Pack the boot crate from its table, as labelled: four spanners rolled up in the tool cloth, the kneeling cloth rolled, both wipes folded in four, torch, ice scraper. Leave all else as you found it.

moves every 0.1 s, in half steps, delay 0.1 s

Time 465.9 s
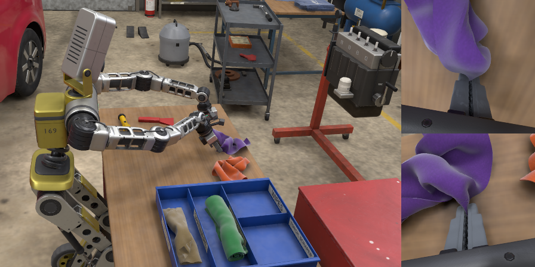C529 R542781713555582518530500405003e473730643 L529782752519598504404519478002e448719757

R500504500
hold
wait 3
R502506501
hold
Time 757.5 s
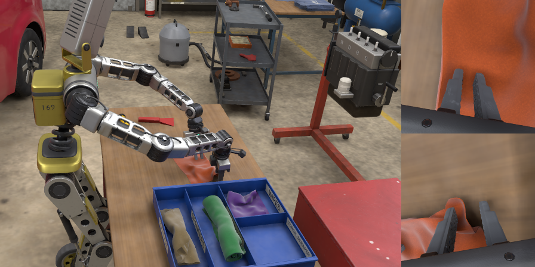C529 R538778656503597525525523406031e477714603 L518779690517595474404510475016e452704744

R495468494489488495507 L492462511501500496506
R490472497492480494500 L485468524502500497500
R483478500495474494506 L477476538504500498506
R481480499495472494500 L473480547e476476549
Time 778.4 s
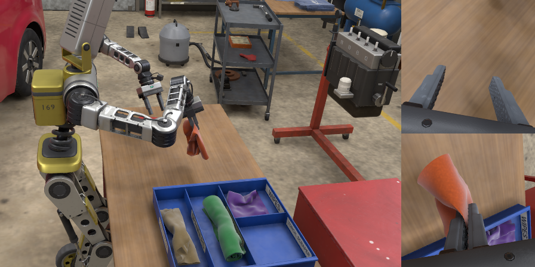C529 R511730668536593509591463521003e481693593 L467745729538583459427500432060e388688793

L500508493485508487507
L499510492482510484500
L500510490482512484503
L500510490480512483500
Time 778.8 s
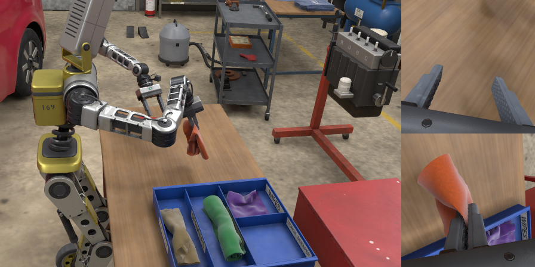C529 R511730668536593509591463521003e481693593 L467746728542574448423499437070e385689793

L500508493482510484500
L500504497490506490500
hold
hold
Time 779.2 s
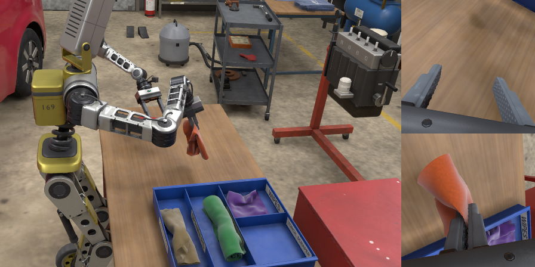C529 R511730668536593509591463521003e481693593 L467748727545565438419500441070e382690793

hold
L520500480495504496488
L542498459489506495477
L552498449488508493500
L550498452489508492488
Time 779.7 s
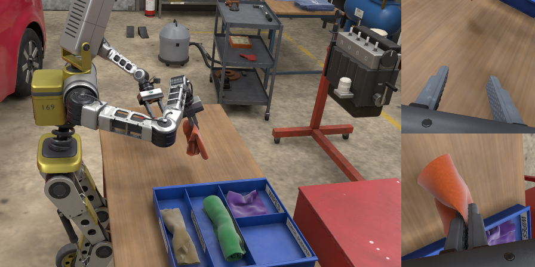C529 R511730668536593509591463521003e481693593 L471747722544562435418500443047e388691793

L549498454487508491500e563520489
L549498454486508492488e562518486
L552498453488508493500e560528482
L550496452489508492489e554532480
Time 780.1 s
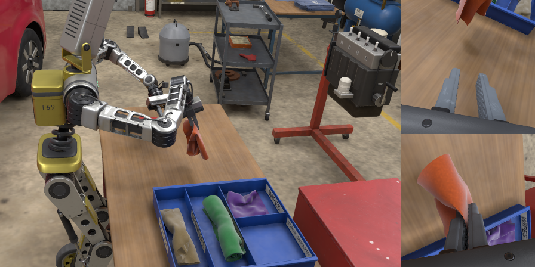C529 R511730668536593509591463521003e481693593 L482747712543552427414499449023e401696791

L549496454489508492500
L550496455489508492488
L548498456488508493500
L545498459488508493500
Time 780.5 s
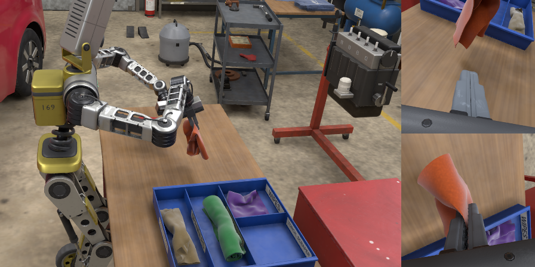C529 R511730668536593509591463521003e481693593 L493746702541544420411500454000e413703786

L527500473492504494500
L510500490
L500500500500500500500
hold
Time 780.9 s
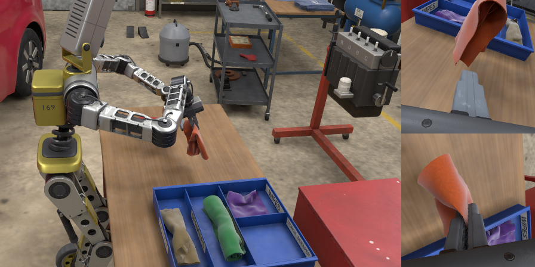C529 R511730668536593509591463521003e481693593 L499746696540537416410500457000e418709781

hold
hold
hold
hold
hold
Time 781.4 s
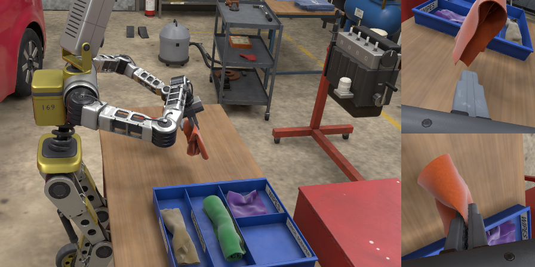C529 R511730668536593509591463521003e481693593 L499746696539537416409500458000e419709781

hold
hold
hold
L515508489500504500514
L530516480500506500516
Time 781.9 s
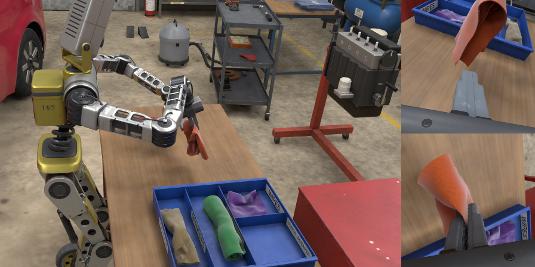C529 R511730668536593509591463521003e481693593 L499746696539537416409500458000e418709781

L536520472500508500500
L533518472500508500506
L530518470500508500500e538512466
L528518469500506500500e538510466
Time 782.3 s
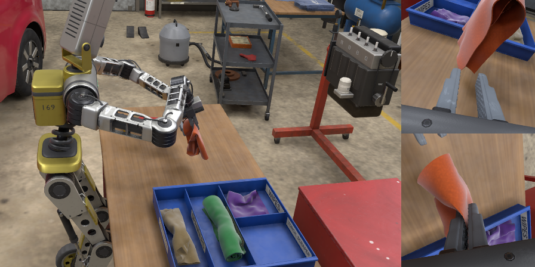C529 R511730668536593509591463521003e481693593 L505750691534537414407500463022e426713774

L522514464500504500500e534508468
L516512457500504500500
L516508455
L515508459
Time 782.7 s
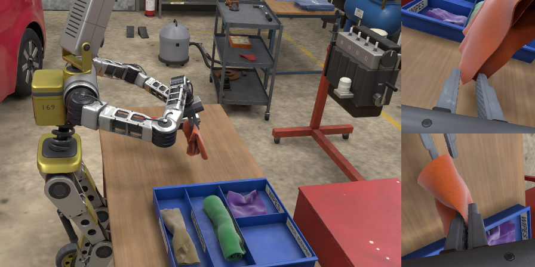C529 R511730668536593509591463521003e481693593 L510753683531537412406500467022e433715767

L511506475
L503502492
L500500500500500500500
hold
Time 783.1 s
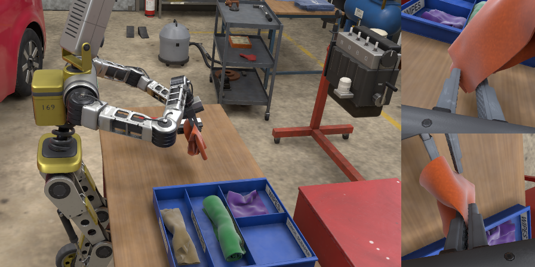C529 R511730668536593509591463521003e481693593 L512754677530537412406500467022e436717763

hold
hold
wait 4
L495498516500500500504
L491496533500500500518
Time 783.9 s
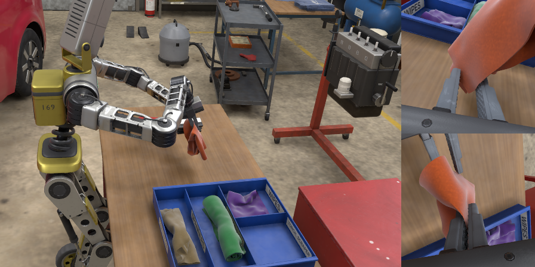C529 R511730668536593509591463521003e481693593 L512754677530537412405500467023e436717763

L492498541
L497498538
L501500523
L500500507
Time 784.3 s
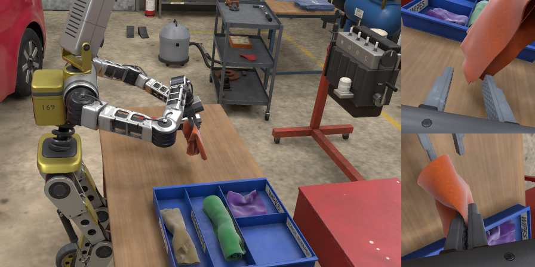C529 R511730668536593509591463521003e481693593 L511753685530537412406500467040e433717767

hold
hold
hold
hold
hold
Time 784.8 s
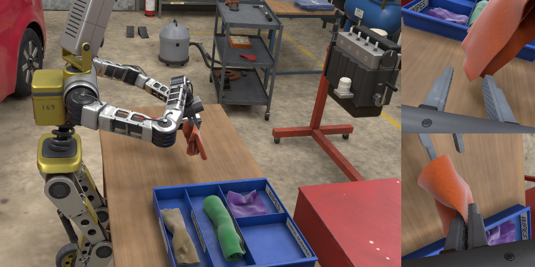C529 R511730668536593509591463521003e481693593 L511753685530537412406500467040e432717767

hold
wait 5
L498500499502490501496e497488510
L498498496502480501493
L497496498501476498500
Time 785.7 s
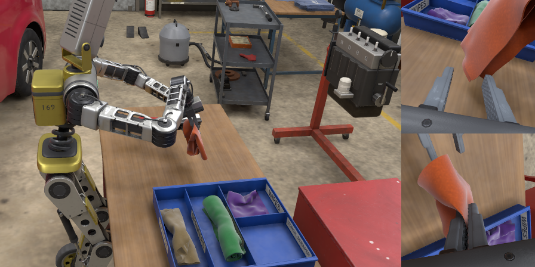C529 R511730668536593509591463521003e481693593 L511754685532538413406500465038e432716768

L497496498500476500496
L498498499500476500500
L498498496500476500500
L502498491500480500500
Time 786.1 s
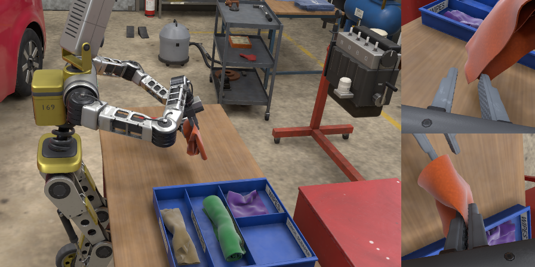C529 R511730668536593509591463521003e481693593 L510753685547538421414500449029e430712772

L508500486500486500500
L513504482500492500500
L515504479500494500497
L517504477500496500507
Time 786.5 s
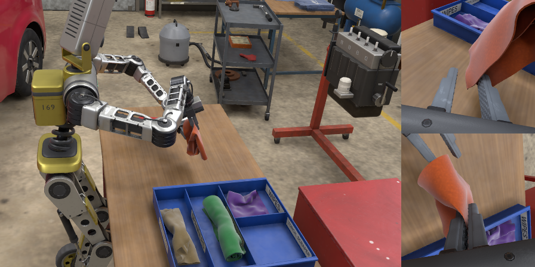C529 R511730668536593509591463521003e481693593 L512753682556538426420500439029e434706771

L515504479
L509504487500498500500
hold
hold
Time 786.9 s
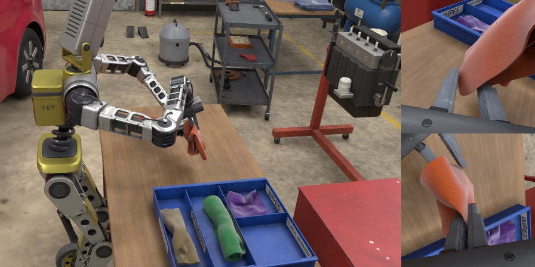C529 R511730668536593509591463521003e481693593 L514754678558538428422500438026e438704767

hold
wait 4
L499502502500500500474
hold
L497502500
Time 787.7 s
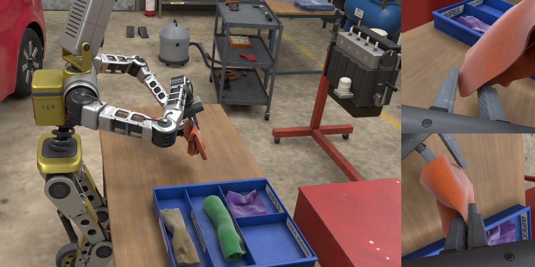C529 R511730668536593509591463521003e481693593 L514754678558538428422500437014e438704767

hold
hold
hold
hold
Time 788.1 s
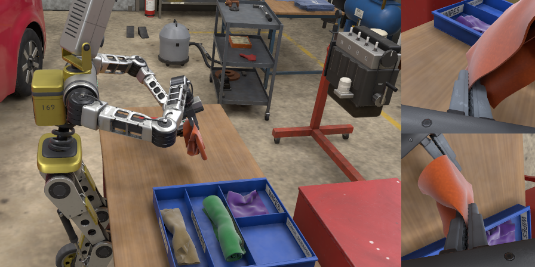C529 R511730668536593509591463521003e481693593 L514754678558538428422500437003e438704767

hold
L510496500498508499500
L519492504498518499500
L522492511498520499500
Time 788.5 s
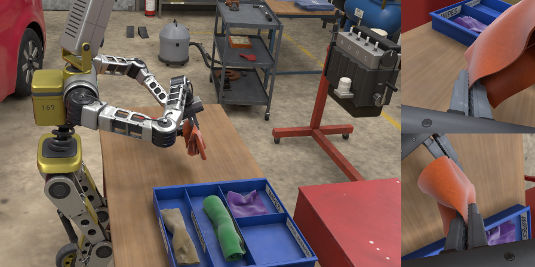C529 R511730667536593509591463521003e481693593 L515754678555537425419500441003e437707767

L521490508497520498500e493540482
L521490505497520498500
L521488505497522498500
L520486507497522498500
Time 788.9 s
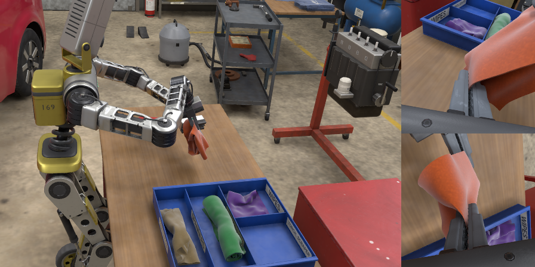C529 R511730668536593509591463521003e481693593 L520751680543535417411500454003e436717763

L518484506497520498500
L519482504498520499500
L519480504497520500500
L518480506496520499500
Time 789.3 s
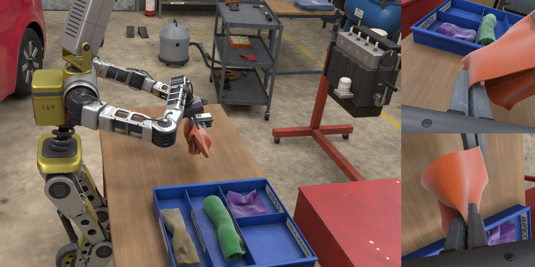C529 R511730668536593509591463521003e481693593 L524748681530533410405500468003e440718757

L517478507497520498500
L517476507498520499500
L515472506500518500500
L514472508502516501500
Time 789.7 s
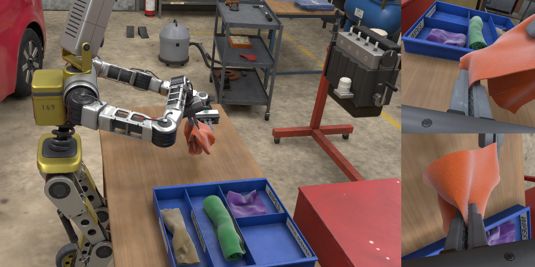C529 R511730668536593509590463521003e481693593 L527743682517530406402500483003e447714747

L512472507502514501500
L508482506500510500500
hold
hold
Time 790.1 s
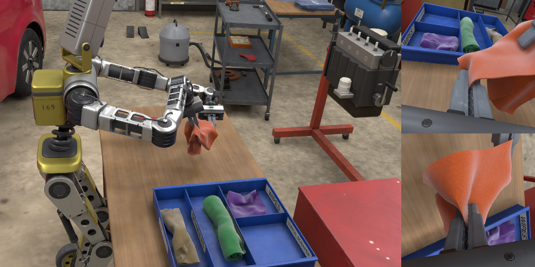C529 R511730668536593509590462520003e481693593 L529738682508531405400501492003e454707735

hold
hold
hold
hold
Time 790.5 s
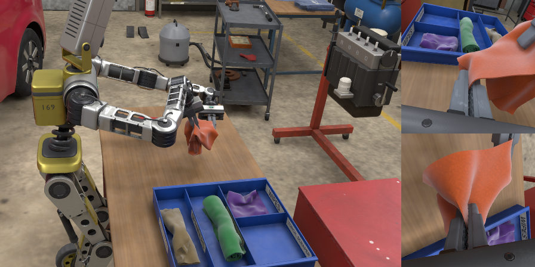C529 R511730668536593509590462520003e481693593 L529738682508531405400501492003e454707734

hold
hold
hold
hold
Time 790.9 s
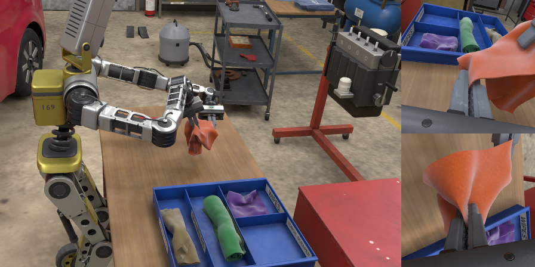C529 R511730668536593509590462520003e481693593 L529738682508531405400501492003e454707734

hold
hold
hold
hold
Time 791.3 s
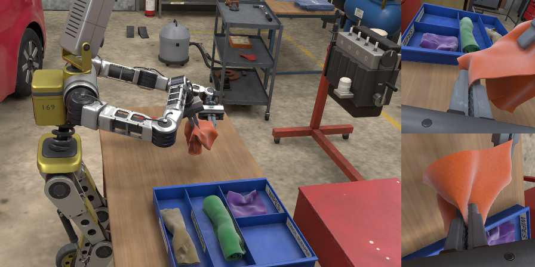C529 R511730668536593509590462520003e481693593 L529738682508531405400501492003e454707734

R490488503500500500500 L494490508503494502500
R484478508500500497500 L483480510503492502500
R477468511501500496500 L475472514503490502500
R476464512501500496500 L473468513506490502500
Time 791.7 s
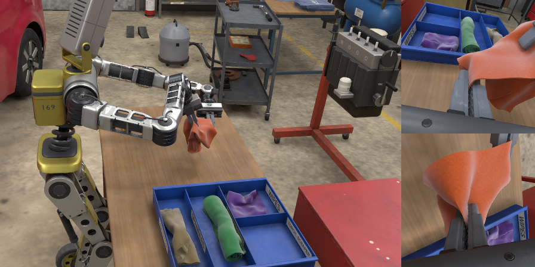C529 R509727669538592509590461520003e481692594 L527735683511532406401500489003e451708743

R477460511501500496500 L472466511506490502500
R476462512499500494500 L471462513506490502500
R475462514499500494500 L468464514505490504500
R475462514501500496500e504474515 L467462511505490504500
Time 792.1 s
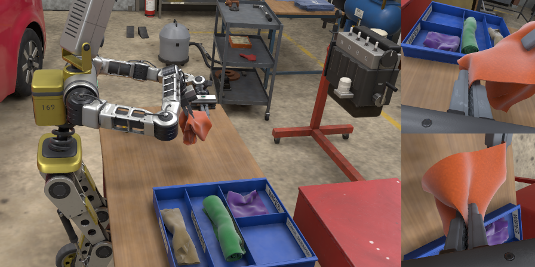C529 R505719672542590510588457520003e482689596 L521728686517537409402500482003e444707758

R475462514501500496500 L468464509504490501500
R475462514502500494500e500452507 L470462510504490501500
R475462514502500494500e496438505 L473464513506490502500
R478458516502502494500e495442514 L475458517506492502500
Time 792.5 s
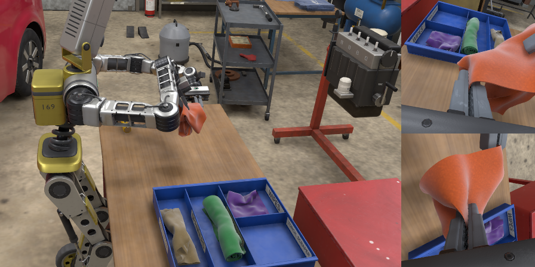C529 R499711675545589510586454520003e482682599 L515720688523540412403499474003e438703768

R479456519502500494500e496456519 L476456519506494502500
R480456520502500494500e493452520 L477456521505494504500
R480456520503500492500e490450520 L477456521503492502500
R479456519502500491500e489452519 L477456521504492501500
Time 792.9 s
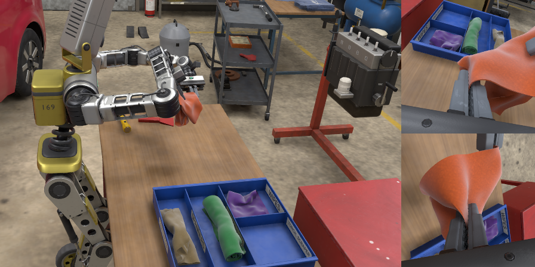C529 R495701679549586511584449519003e481670603 L510710692527545415405499469003e433696774

R479456519502500491500e486450519 L479456522506492502500
R479458519502500494500e484450518 L477456521506494502500
R479458519502500494500 L477456521506494502500
R480458520503500492500e485464521 L477456521506492502500
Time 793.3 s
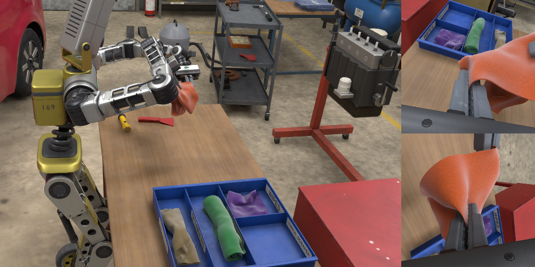C529 R490692683554583512581445519003e478660607 L505701697532548418407500464003e428689779

R483464517502500494500e484464515 L483464517503494502500
R491482508501500496500 L491482508
R499496502 L499494502
hold
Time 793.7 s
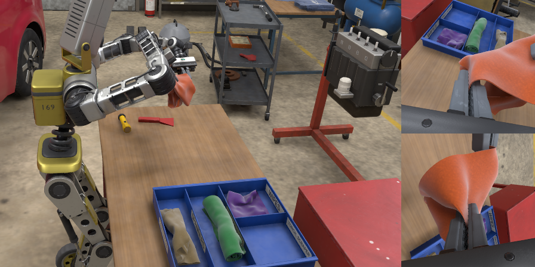C529 R487686686557581513579441518003e476653610 L502695700534550420408499461003e424685782

hold
R500498500500500500514
R501498498500500500527 L502500501501498498500
R501498498 L503500502
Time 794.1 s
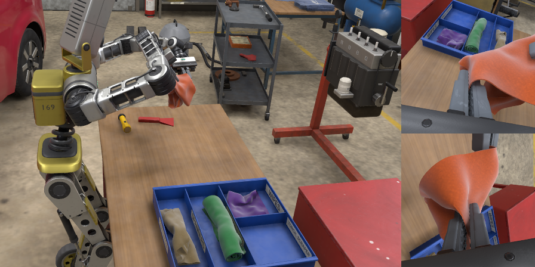C529 R488686686557581513579441518022e476653610 L502695700534550420408499461003e425685782

R501496496501500498503 L502498504501500498500
R502490484 L500494507503500500500
R504484471501500496503 L498490506503500502500
R504480461502500494500 L498488506505500504500
